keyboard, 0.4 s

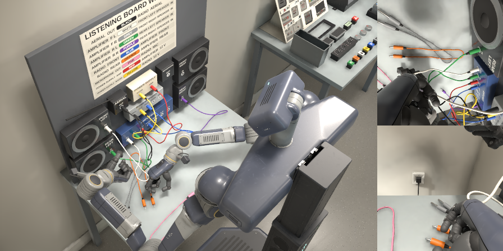R -91 1513 839, 2 85 -53, -94 -16 -30, 13, tips 17 27 107, 17 67 108, 6 43 74, -10 40 66, -21 39 59. L -214 1316 883, 41 -3 91, -11 -99 2, 12, tips 18 -28 106, 18 -67 108, 7 -44 74, -10 -40 66, -21 -39 59. Base. Camera 1571, 2 79 62, 100 -2 0

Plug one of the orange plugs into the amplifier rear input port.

R> a18 f26 s6 L> x1
